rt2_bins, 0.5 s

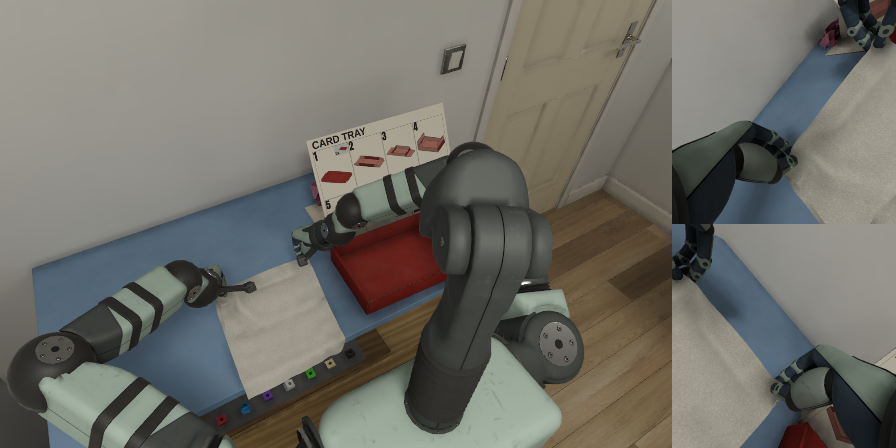R 561 -45 104, 3 11 -99, 99 14 5, 0, tips 13 38 102, 14 48 105, 3 45 104, -11 41 103. L 552 152 98, 3 -11 -99, -99 13 -4, 0, tips 15 -41 102, 19 -52 106, 4 -52 105, -11 -45 102. Base. Camera -87 206 911, 62 -33 -71, -47 -88 0

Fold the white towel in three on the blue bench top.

0 160 128 103 129 122 128 255 128 128 128 128 128 128 128 128 128 128 128 128 157 128 105 127 123 128 255 128 128 128 128 128 128 128 128 128 128 128 128 128 128 128
